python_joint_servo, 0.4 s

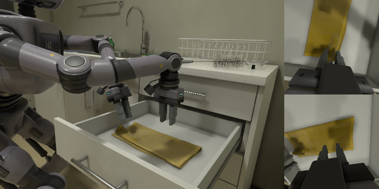R joints 73 24 -57 50 64 -94 -22, 609 -262 738, 7 6 -100, 68 -74 0, 28. L joints 92 -12 -109 71 80 -53 46, 462 -157 708, 30 -29 -91, -70 -72 0, 26. Torso joints 201. Camera 432 -877 998, 13 96 -26, 99 -12 5
right.servo_j([1.276, 0.416, -0.999, 0.881, 1.111, -1.641, -0.392])
right.gripper.move(0.028)
left.servo_j([1.604, -0.205, -1.909, 1.239, 1.403, -0.930, 0.795])
left.gripper.move(0.026)
torso.move(0.201)

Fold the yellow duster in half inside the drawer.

right.servo_j([1.276, 0.416, -0.998, 0.880, 1.110, -1.641, -0.392])
left.servo_j([1.602, -0.198, -1.910, 1.242, 1.400, -0.928, 0.791])
